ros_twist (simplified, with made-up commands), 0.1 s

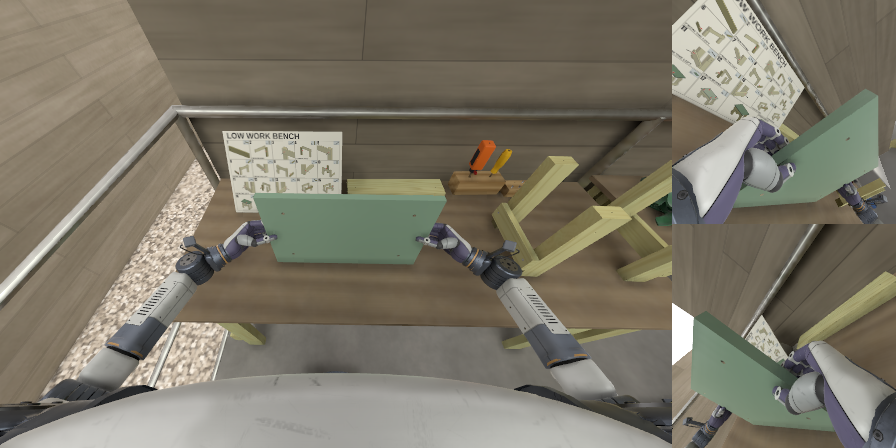R 498 -241 152, 2 100 0, 100 -2 0, 11, tips 17 37 124, 22 64 125, 4 63 127, -12 68 122, -27 70 110. L 508 181 150, -1 -100 0, -100 1 1, 11, tips 17 -36 123, 23 -62 125, 4 -62 127, -13 -68 121, -27 -70 109. Base. Head 0 52. Camera 127 0 686, 61 0 -79, 0 -100 0

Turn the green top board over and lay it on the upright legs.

right_twist: {linear: {x: 0.000, y: -0.001, z: 0.053}, angular: {x: 0.02, y: 0.09, z: -0.03}}
right_gripper: {position: 0.000}
right_thumb: {thumb_x: 0.000, thumb_y: 0.000, thumb_z: 0.000}
right_index: {index_x: 0.000, index_y: 0.000, index_z: 0.000}
right_middle: {middle_x: 0.000, middle_y: 0.000, middle_z: 0.000}
right_ring: {ring_x: 0.000, ring_y: 0.000, ring_z: 0.000}
right_little: {little_x: 0.000, little_y: 0.000, little_z: 0.000}
left_twist: {linear: {x: 0.002, y: 0.004, z: 0.057}, angular: {x: 0.01, y: 0.10, z: -0.02}}
left_gripper: {position: 0.000}
left_thumb: {thumb_x: 0.000, thumb_y: 0.000, thumb_z: 0.000}
left_index: {index_x: 0.000, index_y: 0.000, index_z: 0.000}
left_middle: {middle_x: 0.000, middle_y: 0.000, middle_z: 0.000}
left_ring: {ring_x: 0.000, ring_y: 0.000, ring_z: 0.000}
left_little: {little_x: 0.000, little_y: 0.000, little_z: 0.000}
cmd_vel: {linear: {x: 0.000, y: 0.000}, angular: {z: 0.00}}
head: {pan: 0.00, tilt: 0.00}
